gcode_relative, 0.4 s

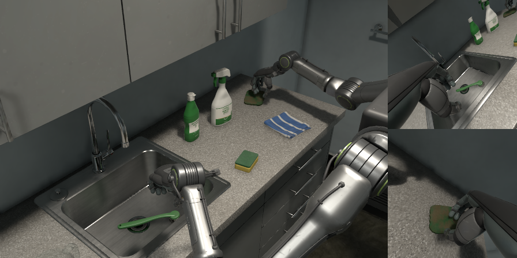R 840 -505 958, 8 -1 -100, 100 -5 8, 35, tips 18 30 147, 25 82 149, 5 84 149, -15 85 145, -33 88 130. L 581 390 1064, 16 -6 -98, -92 34 -17, 44, tips 18 -25 148, 25 -86 149, 5 -86 149, -15 -87 145, -33 -90 130. Camera -124 1068 1963, 56 -62 -55, -75 -66 -2

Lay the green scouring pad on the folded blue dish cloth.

T1 G91 G1 X4.8 Y-6.5 Z0.1 A-0.2 B-0.8 C2.9 S40.2
T1 M100 (thumb) 0.0 -3.5 0.6
T1 M100 (index) 0.5 3.1 0.5
T1 M100 (middle) 0.0 1.4 1.0
T2 G91 G1 X0.0 Y0.0 Z0.0 A0.0 B0.0 C0.0 S43.8
